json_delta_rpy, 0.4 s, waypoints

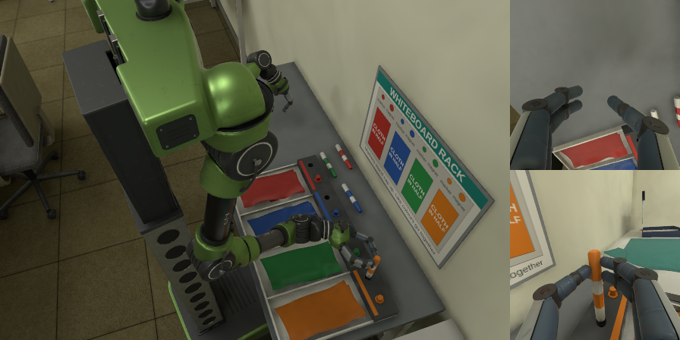R 392 -393 154, 30 -95 -1, -95 -30 0, 12, tips 0 -14 145, 12 15 146, -12 15 146. L 486 339 137, 0 0 -100, 76 -65 0, 35, tips 0 27 146, 12 -26 147, -12 -25 146. Base. Camera -95 -694 1227, 25 57 -78, 88 -46 -6

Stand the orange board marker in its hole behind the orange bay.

{"right": {"position": {"x": -0.9, "y": -1.1, "z": -8.6}, "grip": 0.00, "thumb": {"thumb_x": 0.0, "thumb_y": 9.3, "thumb_z": -4.2}, "index": {"index_x": 0.0, "index_y": -8.3, "index_z": -2.9}, "middle": {"middle_x": 0.0, "middle_y": -8.4, "middle_z": -2.9}}, "left": {"position": {"x": -0.1, "y": 0.0, "z": 0.1}, "rotation": {"roll": -0.1, "pitch": 0.0, "yaw": -0.1}, "thumb": {"thumb_x": 0.0, "thumb_y": 0.1, "thumb_z": 0.0}, "index": {"index_x": 0.0, "index_y": -0.4, "index_z": 0.0}, "middle": {"middle_x": 0.0, "middle_y": -0.5, "middle_z": -0.1}}, "base": {"forward": 0.1, "left": 0.0, "turn_left": 0.0}}
